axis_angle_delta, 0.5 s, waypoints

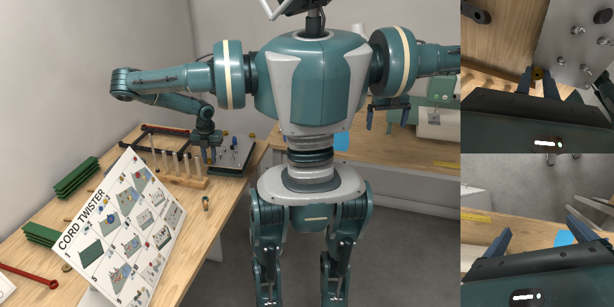R 273 -332 166, 0 0 -100, 0 100 0, 110. L 289 312 65, 0 0 -100, -23 -97 0, 23. Base. Camera -903 210 869, 84 2 -55, -3 -100 -7

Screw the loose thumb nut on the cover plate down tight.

right position: 0.0 0.0 0.0
left position: 0.0 0.0 0.2; rotation: -0.01 -0.01 1.00 2.0; gripper: 3.3
base: 0.0 0.0 0.0
